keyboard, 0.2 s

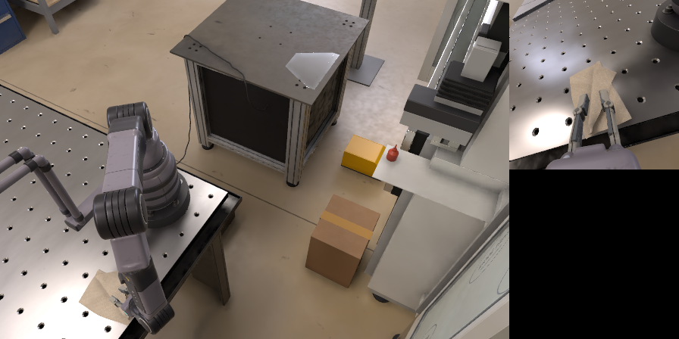R -353 982 387, -66 60 46, 57 0 82, 19. Camera 1043, -1 78 63, 100 1 0

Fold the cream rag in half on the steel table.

> a7 r1 w15 e6
